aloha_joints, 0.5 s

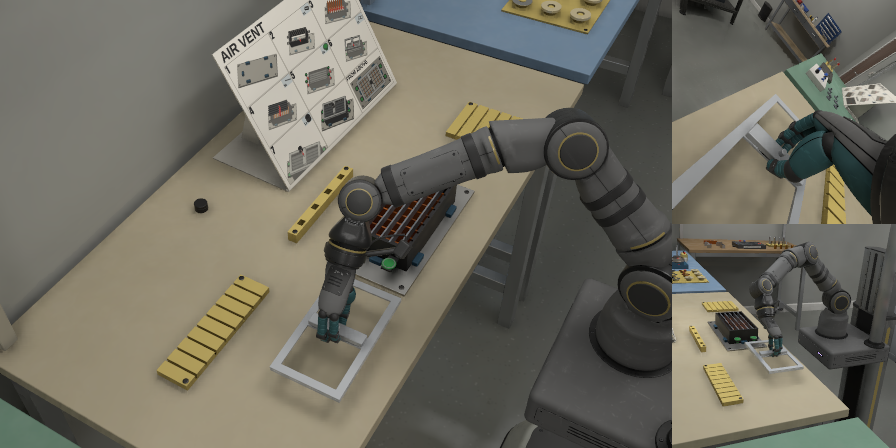R joints 7 37 42 83 12 52 -74, 472 277 916, 0 -1 -100, -4 100 -1, 16, tips 13 24 104, 20 54 105, 6 53 105. Torso joints 473. Base. Camera 76 924 1922, 36 -60 -71, -86 -50 -2
[0.126, 0.651, 0.726, 1.452, 0.215, 0.912, -1.288, 0.20, 0.013, 0.024, 0.104, 0.020, 0.054, 0.105, 0.006, 0.053, 0.105, 0.473, 0.000, 0.000, 0.000]

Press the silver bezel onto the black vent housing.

[0.380, 0.507, 0.766, 1.469, 0.317, 1.115, -1.434, 0.02, 0.014, 0.034, 0.102, 0.019, 0.049, 0.104, 0.005, 0.049, 0.103, 0.473, 0.000, 0.000, 0.000]
